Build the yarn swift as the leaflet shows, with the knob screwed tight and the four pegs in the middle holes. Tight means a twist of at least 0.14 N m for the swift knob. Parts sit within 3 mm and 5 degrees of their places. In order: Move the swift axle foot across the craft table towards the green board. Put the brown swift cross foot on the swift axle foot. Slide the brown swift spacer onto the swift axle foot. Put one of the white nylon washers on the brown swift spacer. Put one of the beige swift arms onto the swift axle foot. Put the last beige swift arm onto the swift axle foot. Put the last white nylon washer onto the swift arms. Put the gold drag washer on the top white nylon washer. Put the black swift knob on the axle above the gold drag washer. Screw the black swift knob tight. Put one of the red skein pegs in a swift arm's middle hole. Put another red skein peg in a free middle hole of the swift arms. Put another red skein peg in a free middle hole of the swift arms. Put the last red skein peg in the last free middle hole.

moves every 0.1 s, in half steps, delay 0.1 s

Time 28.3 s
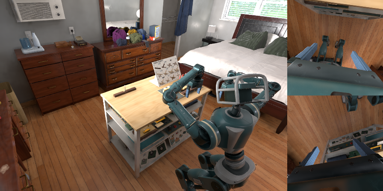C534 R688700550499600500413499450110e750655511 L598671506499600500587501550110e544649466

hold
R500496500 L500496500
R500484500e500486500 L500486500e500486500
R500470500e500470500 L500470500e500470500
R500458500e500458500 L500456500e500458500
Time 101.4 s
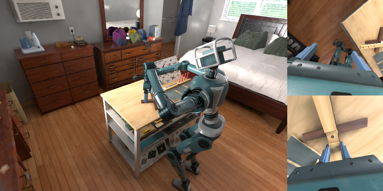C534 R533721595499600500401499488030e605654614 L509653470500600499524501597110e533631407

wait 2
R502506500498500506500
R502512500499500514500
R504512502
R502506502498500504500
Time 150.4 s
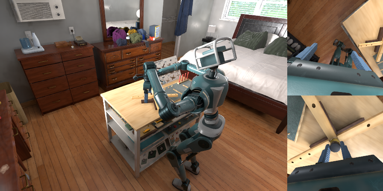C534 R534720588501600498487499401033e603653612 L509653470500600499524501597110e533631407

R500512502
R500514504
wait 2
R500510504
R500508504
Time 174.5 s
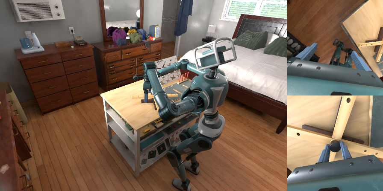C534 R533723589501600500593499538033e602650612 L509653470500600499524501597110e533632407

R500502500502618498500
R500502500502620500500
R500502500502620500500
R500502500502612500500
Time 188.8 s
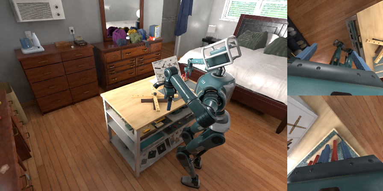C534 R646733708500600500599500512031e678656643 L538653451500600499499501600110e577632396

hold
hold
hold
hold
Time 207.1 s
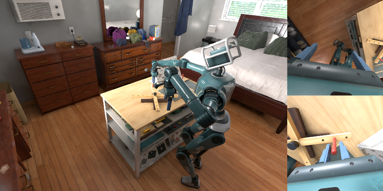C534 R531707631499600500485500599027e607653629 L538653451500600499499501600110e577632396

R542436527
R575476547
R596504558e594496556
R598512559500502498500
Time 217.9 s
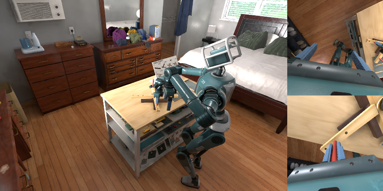C534 R535719546500600501541499591013e586662602 L538653451500600499499501600110e577631396

R490504501
R484506501
R488504501
R496502500
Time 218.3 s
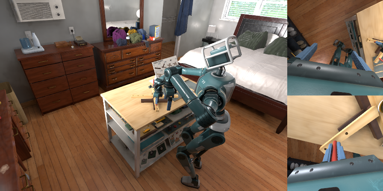C534 R533720546500600501541499591013e586662600 L538653451500600499499501600110e577631396

hold
hold
R500502500
R500506500500500500514
hold
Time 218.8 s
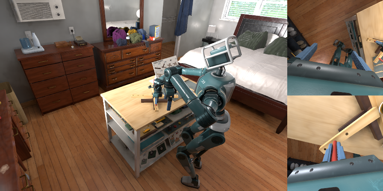C534 R533720546500600501541499591014e586662600 L538653451500600499499501600110e577631396

hold
hold
R500494498
R498462496
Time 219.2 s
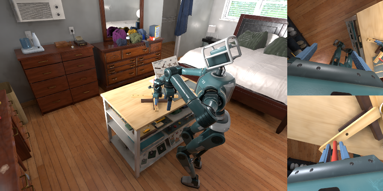C534 R533721546500600501541499591027e585662600 L538653451500600499499501600110e577631396

R496424496
R496402496
R498404498
R498416500
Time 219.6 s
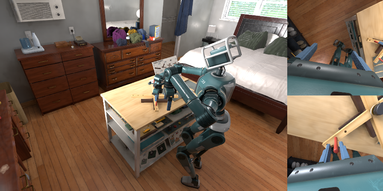C534 R532705545500600501541500591027e585653600 L538653451500600499499501600110e577631396

R500434500
R502462500
hold
hold
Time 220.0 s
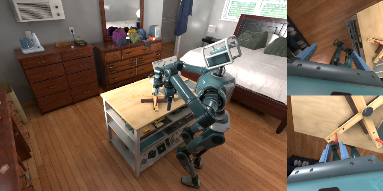C534 R533693545500600501541500591027e585649599 L538653451500600499499501600110e577631396

hold
hold
B501501501
B504505509
B509513524
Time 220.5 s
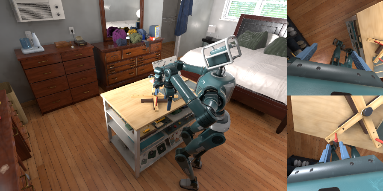C534 R532693544500600500540500592027e583649598 L538653450500600499498501600110e578631395

B515521540
B519528551
B521531557
B521531556
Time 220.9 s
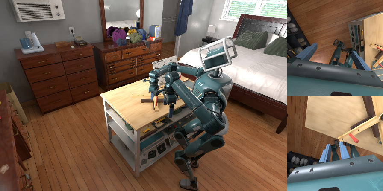C534 R517694520500600501527500596027e561649582 L537653429500600499484501599110e583631380

B518526549
B513519536
B507510520
hold
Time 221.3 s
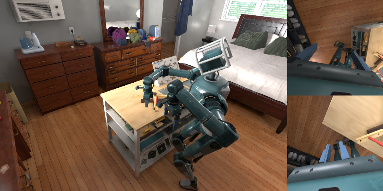C534 R508694500500600501516499599027e545649566 L538653410501600500473500596110e590631367

hold
hold
hold
hold
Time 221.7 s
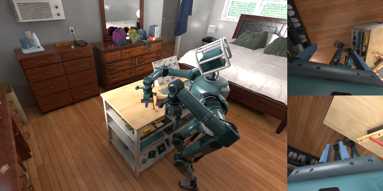C534 R509693500500600501516499599027e545649566 L538653411500600500473501596110e590631368

hold
R502496504500500500507
R513480521500502500500
R529466542500506500500
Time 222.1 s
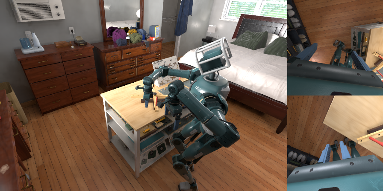C534 R510692502500600501516499599034e545648568 L538653411501600500473501596110e590631368

R543476571500510500500
R554498590500510500500
R557508598500512498500
R555510596500512498500
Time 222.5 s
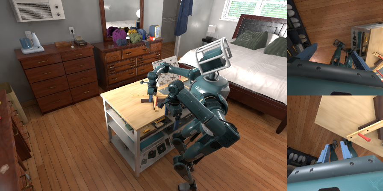C534 R520690519499600500524500597034e552648587 L538653411501600500473501596110e590631368

R555508596500512498500
R555510600500512498500
R557512602500512498500
R557512604502512498500
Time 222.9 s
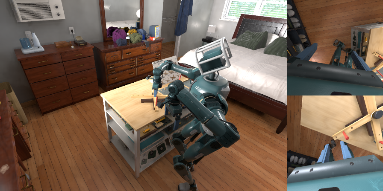C534 R531691540499600500532500595034e565651607 L538653411501600500473501596110e590631368

R557510602502510498500
R555510600500510500500
R557512600500512500500
R559512598500512498500
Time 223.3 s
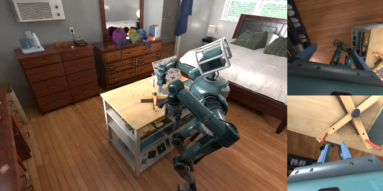C534 R543694561499600500540500592034e586653623 L538653411501600500473501596110e590631368

R559510596502512498500
R559510596502512498500
R561512598500512500500
R563514598500512500500
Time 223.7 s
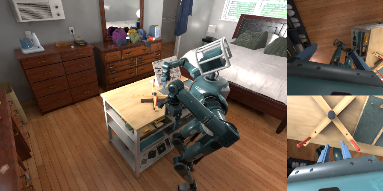C534 R556696582500600500548500588034e613653631 L538653411501600500473501596110e590631368

R559512598502512500500
R555510600502510498500
R553510599500510498500e607492485
R553510597500512500500e597496477
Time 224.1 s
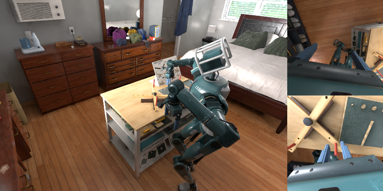C534 R568698603500600500554500584034e639651630 L538653411501600500473501596110e590631368

R555508596500512500500e588500474
R555506596502512500500
R555506596502512500500
R557506596502512498500
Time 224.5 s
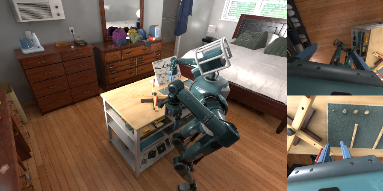C534 R579700623500600500562500579034e655650624 L538653411501600500473501596110e590631368

R557508596500512498500e545498477
R557512596500512500500e537504479
R557514596500512500500
R555512596502512500500
